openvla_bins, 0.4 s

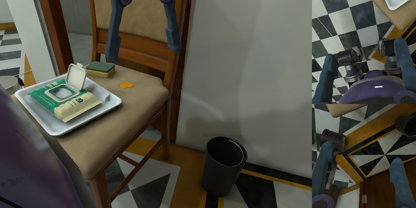R -18 -93 342, -2 81 58, 89 -25 38, 100. L -342 -106 268, -2 81 58, 89 -24 38, 100. Camera 810, 2 -81 -58

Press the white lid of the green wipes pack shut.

117 122 141 128 121 123 148 128 128 128 128 128 128 255
